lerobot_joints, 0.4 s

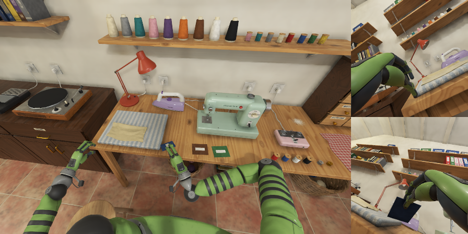R joints 31 98 36 128 -64 -86 -72, 499 110 91, 82 53 -22, 19 12 97, 0, tips 15 33 146, 23 46 144, 6 47 144. L joints 130 106 86 122 -15 13 -110, 459 559 61, 87 -4 -50, -50 3 -87, 32, tips 15 -17 147, 23 -64 144, 6 -64 143. Torso joints 430. Camera 53 12 787, 71 9 -70, 13 -99 0
{"right_j1.pos": 30.9, "right_j2.pos": 98.4, "right_j3.pos": 35.6, "right_j4.pos": 127.5, "right_j5.pos": -63.8, "right_j6.pos": -86.5, "right_j7.pos": -71.9, "right_grip.pos": 0, "right_thumb_x.pos": 14.7, "right_thumb_y.pos": 32.7, "right_thumb_z.pos": 146.1, "right_index_x.pos": 22.9, "right_index_y.pos": 46.1, "right_index_z.pos": 143.6, "right_middle_x.pos": 5.5, "right_middle_y.pos": 47.2, "right_middle_z.pos": 143.6, "left_j1.pos": 129.5, "left_j2.pos": 106.4, "left_j3.pos": 86.5, "left_j4.pos": 122.2, "left_j5.pos": -15.1, "left_j6.pos": 12.9, "left_j7.pos": -109.6, "left_grip.pos": 27, "left_thumb_x.pos": 15.2, "left_thumb_y.pos": -17.3, "left_thumb_z.pos": 146.5, "left_index_x.pos": 23.2, "left_index_y.pos": -64.3, "left_index_z.pos": 143.7, "left_middle_x.pos": 6.3, "left_middle_y.pos": -64.4, "left_middle_z.pos": 143.2, "t1.pos": 429.6}

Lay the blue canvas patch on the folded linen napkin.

{"right_j1.pos": 30.7, "right_j2.pos": 97.3, "right_j3.pos": 36.9, "right_j4.pos": 128.4, "right_j5.pos": -61.6, "right_j6.pos": -85.0, "right_j7.pos": -71.3, "right_grip.pos": 0, "right_thumb_x.pos": 15.3, "right_thumb_y.pos": 42.9, "right_thumb_z.pos": 145.4, "right_index_x.pos": 21.5, "right_index_y.pos": 40.1, "right_index_z.pos": 141.1, "right_middle_x.pos": 5.4, "right_middle_y.pos": 44.3, "right_middle_z.pos": 141.2, "left_j1.pos": 129.5, "left_j2.pos": 106.4, "left_j3.pos": 86.5, "left_j4.pos": 122.2, "left_j5.pos": -15.1, "left_j6.pos": 12.9, "left_j7.pos": -109.6, "left_grip.pos": 27, "left_thumb_x.pos": 15.4, "left_thumb_y.pos": -17.5, "left_thumb_z.pos": 146.6, "left_index_x.pos": 23.4, "left_index_y.pos": -65.0, "left_index_z.pos": 143.9, "left_middle_x.pos": 6.3, "left_middle_y.pos": -64.5, "left_middle_z.pos": 143.1, "t1.pos": 429.7}
